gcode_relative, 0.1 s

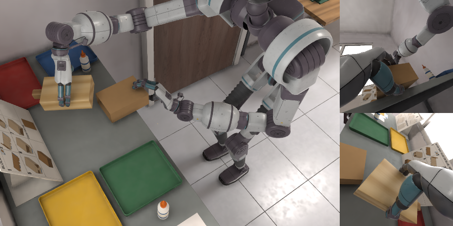R 820 -313 917, 8 -15 -98, 43 90 -10, 119, tips 22 -16 149, 30 137 147, 6 136 153. L 520 -228 823, 79 -59 -14, -12 8 -99, 67, tips 22 -14 153, 29 -102 154, 5 -102 154. Base. Camera 915 701 2030, -31 -50 -81, -87 49 3

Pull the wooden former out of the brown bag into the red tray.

T1 G91 G1 X7.9 Y-23.7 Z4.3 A-0.1 B0.2 C-4.4 S116.8
T2 G91 G1 X6.3 Y1.0 Z-2.4 A0.0 B0.0 C0.0 S52.3
